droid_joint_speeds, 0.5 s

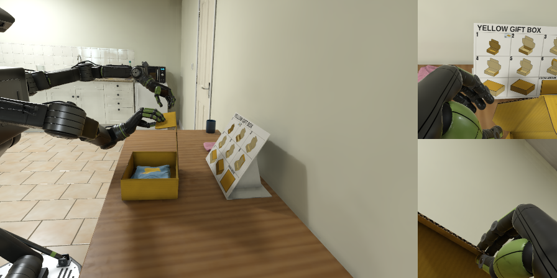R joints 84 12 -115 92 -36 -96 117, 615 8 276, 99 2 -16, 16 0 99, 0, tips 15 39 124, 21 53 125, 4 54 127, -13 53 122, -27 52 109. L joints 105 54 -103 79 107 -38 45, 643 249 299, 13 -66 -74, -98 -19 0, 32, tips 15 -23 124, 21 -70 125, 4 -70 125, -13 -70 122, -27 -73 109. Torso joints 378. Base. Camera 593 -999 511, 21 93 -29, 98 -20 5

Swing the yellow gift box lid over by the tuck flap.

[0.22, 0.39, 0.22, 0.85, 0.49, 0.03, -0.30, 0.89, -0.002, -0.043, 0.011, 0.003, 0.029, 0.005, -0.001, 0.033, 0.007, -0.002, 0.027, 0.003, 0.000, 0.020, 0.000, 0.00, 0.01, 0.00, 0.02, -0.01, 0.01, 0.01, 0.40, 0.000, 0.026, -0.001, 0.000, -0.024, 0.000, 0.000, -0.024, 0.000, -0.001, -0.027, 0.000, 0.000, -0.024, 0.000, 0.002, 0.000, 0.000, 0.000]
